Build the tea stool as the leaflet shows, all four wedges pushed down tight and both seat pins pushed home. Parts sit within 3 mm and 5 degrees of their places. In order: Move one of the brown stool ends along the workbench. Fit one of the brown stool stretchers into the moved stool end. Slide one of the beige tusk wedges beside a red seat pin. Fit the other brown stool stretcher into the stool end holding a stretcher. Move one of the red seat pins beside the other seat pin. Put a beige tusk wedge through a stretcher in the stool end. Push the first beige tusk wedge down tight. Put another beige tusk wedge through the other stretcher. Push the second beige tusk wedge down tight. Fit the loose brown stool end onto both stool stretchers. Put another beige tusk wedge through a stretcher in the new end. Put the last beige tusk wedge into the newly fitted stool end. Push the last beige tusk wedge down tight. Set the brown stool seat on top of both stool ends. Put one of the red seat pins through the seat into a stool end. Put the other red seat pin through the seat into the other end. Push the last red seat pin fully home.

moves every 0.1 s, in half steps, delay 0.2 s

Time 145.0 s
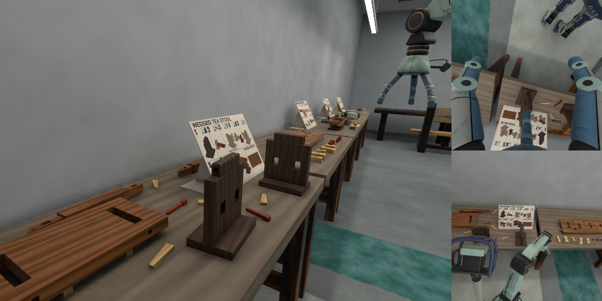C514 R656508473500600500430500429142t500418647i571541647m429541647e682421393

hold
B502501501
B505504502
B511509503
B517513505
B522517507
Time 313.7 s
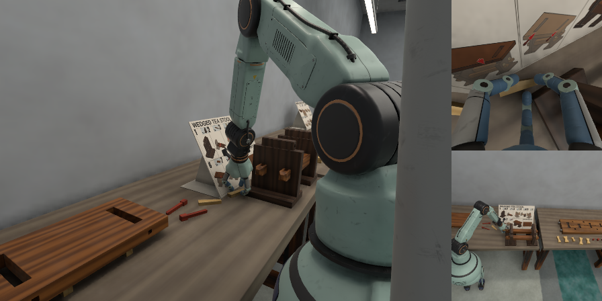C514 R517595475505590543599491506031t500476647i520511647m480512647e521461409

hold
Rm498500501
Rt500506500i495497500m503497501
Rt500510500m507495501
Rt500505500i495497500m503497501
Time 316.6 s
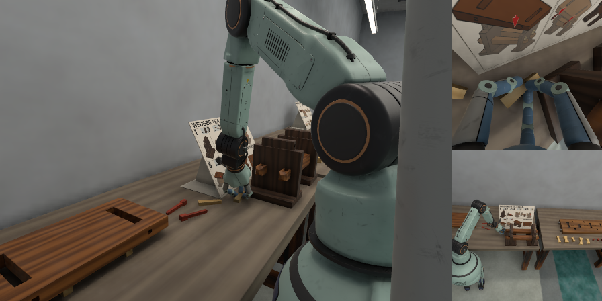C514 R518595467517583552595472513014t500482646i506504641m485512646e514461406

Ri513507504
Rt500493501i508504502
Rt500493502i505503502
Rm498500501
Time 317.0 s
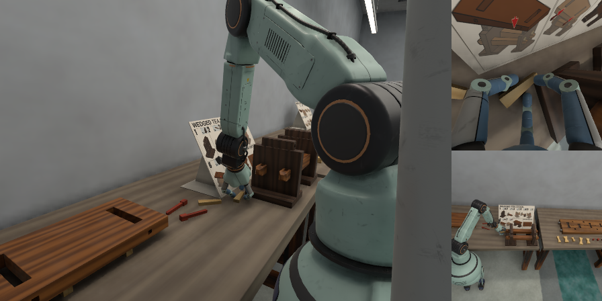C514 R518595467517583552595472513035t500475645i521512646m477514646e514461406

Rt500493502
Rm499500501
Rt500493502
Rt500493502m499499501
R499502498
R498486489
R493468478502498499500t500494502
R490458466503496498500t500501501
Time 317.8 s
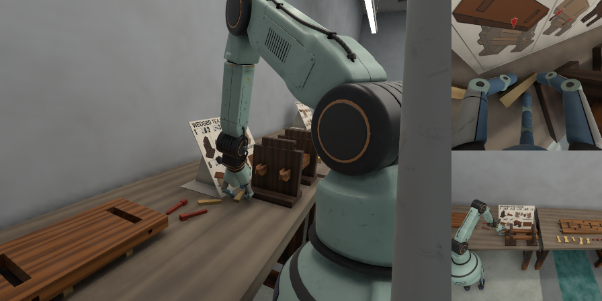C514 R518594467517583552595472513041t500470647i524514647m476514647e514459405

R489462457503496498500t500504499m500500499
R492472465503498498500t500505499
R494482480502498499500
R499492491m500501500
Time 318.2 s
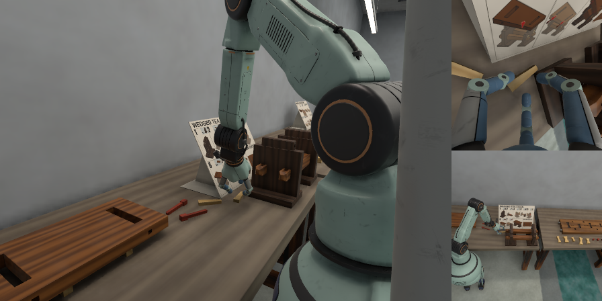C514 R516586459517582555595471515041t500469647i524514647m476513647e513452398

R501498497
hold
hold
hold
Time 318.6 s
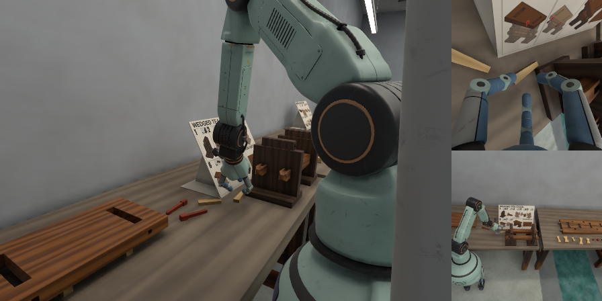C514 R515584458516582555594471515040t500472647i524514647m476514646e513451397

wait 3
R500518507500502500500
R500536512
R502540511500502500500
R504536509
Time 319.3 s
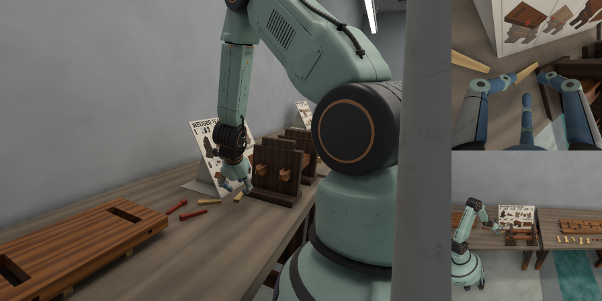C514 R515587458517582555594471514040t500472647i524514647m476514646e512454400

R503528508
R500520504
R501510502
hold
